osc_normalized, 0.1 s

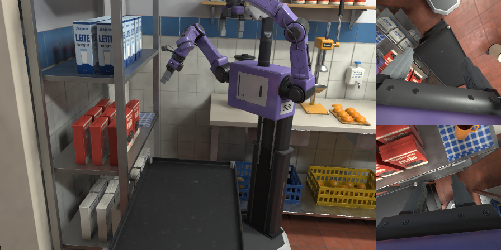R 451 -311 1242, 29 -39 -87, -81 -59 0, 49. L 293 -18 1492, 0 0 -100, 0 100 0, 94. Camera 1513 1101 1651, -61 -71 -35, -76 65 3

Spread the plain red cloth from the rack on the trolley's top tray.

[-0.036, -0.058, 0.133, -0.017, -0.016, 0.030, 0.14, 0.000, 0.000, 0.000, 0.000, 0.000, 0.000, -1.00]
